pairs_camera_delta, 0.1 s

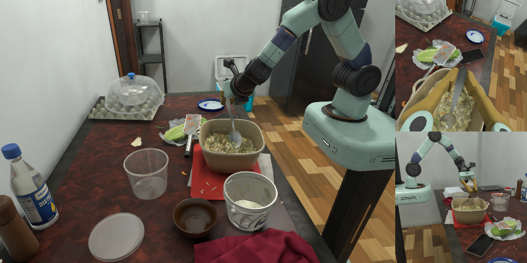R 99 -106 810, -21 19 96, 96 -12 24, 11. Camera 1281, -1 -86 -51

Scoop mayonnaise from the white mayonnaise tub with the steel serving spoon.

position x=+0 y=+0 z=+0 rotation rx=-0.2 ry=+0.0 rz=+0.0 grip=-11
